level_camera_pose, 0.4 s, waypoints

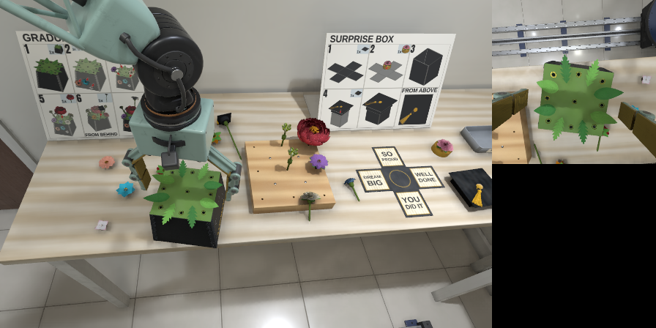R -99 547 334, -1 100 0, -99 -1 11, 176. Base. Camera 671, 5 80 60, 100 -6 0
R475637334499600500401499511176 B500500500

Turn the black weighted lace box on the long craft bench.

R475641334500600500401500511176
